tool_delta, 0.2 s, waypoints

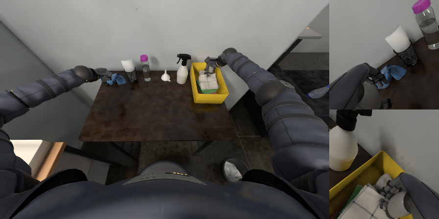R 306 532 629, 1 100 -8, -14 8 99, 0, tips 15 43 121, 21 57 124, 4 59 124, -13 55 122, -27 57 109. L -358 498 531, -2 98 17, 8 18 -98, 32, tips 15 -24 124, 21 -70 126, 4 -70 125, -13 -71 122, -28 -72 109. Base. Head 0 57. Camera 1301, 0 84 54, 100 0 0

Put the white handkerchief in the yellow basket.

R499500500500500500499t501506498i500495498m500498499r500501500l500500500 L500500500500500500501t500500500i500500500m500500500l500500500
